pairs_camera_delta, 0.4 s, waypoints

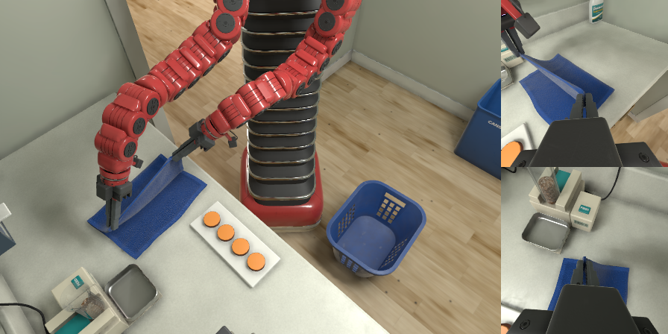R -359 147 927, -22 86 46, -86 -39 33, 5. L -217 -33 1051, -75 48 46, -16 -80 58, 5. Camera 1846, -5 -58 -81

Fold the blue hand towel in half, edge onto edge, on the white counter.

R: position x=+25 y=+46 z=+35 rotation rx=-2.0 ry=+0.5 rz=+3.6 grip=-5 | L: position x=+36 y=+49 z=+32 rotation rx=+1.4 ry=-2.1 rz=-13.6 grip=+2
